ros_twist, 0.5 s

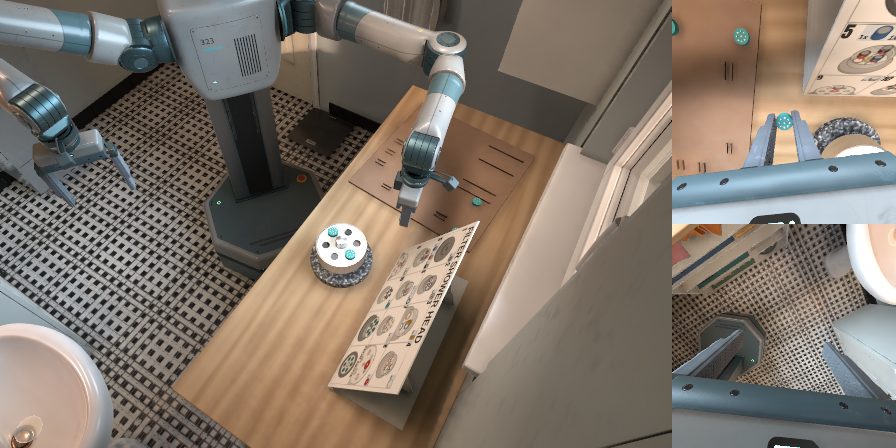R 447 -404 251, 0 0 -100, 0 -100 0, 128. L 685 299 104, -1 0 -100, 76 -65 -1, 25. Base. Camera 1245 -96 1088, -52 18 -84, 35 94 -1

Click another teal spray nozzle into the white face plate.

right_twist: {linear: {x: 0.000, y: -0.001, z: 0.000}, angular: {x: 0.00, y: 0.00, z: 0.00}}
right_gripper: {position: 0.128}
left_twist: {linear: {x: 0.030, y: -0.198, z: 0.052}, angular: {x: 0.00, y: -0.01, z: 0.53}}
left_gripper: {position: 0.014}
cmd_vel: {linear: {x: 0.000, y: 0.000}, angular: {z: 0.000}}
